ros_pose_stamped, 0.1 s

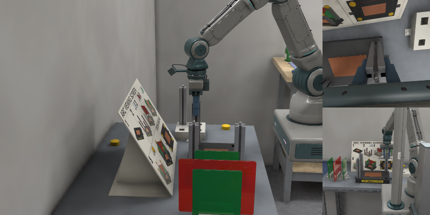R 499 171 168, -1 0 -100, -4 -100 0, 30. Base. Camera 495 1586 619, 9 -95 -30, -100 -9 -2
pose: {position: {x: 0.4988, y: 0.1709, z: 0.1682}, orientation: {x: 1.000, y: -0.019, z: -0.003, w: 0.001}}
gripper: {position: 0.0298}
base: {forward: 0.0000, left: 0.0000, turn_left: 0.000}

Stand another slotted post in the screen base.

pose: {position: {x: 0.4983, y: 0.1702, z: 0.1640}, orientation: {x: 1.000, y: -0.019, z: -0.002, w: 0.001}}
gripper: {position: 0.0000}
base: {forward: 0.0001, left: 0.0000, turn_left: 0.000}
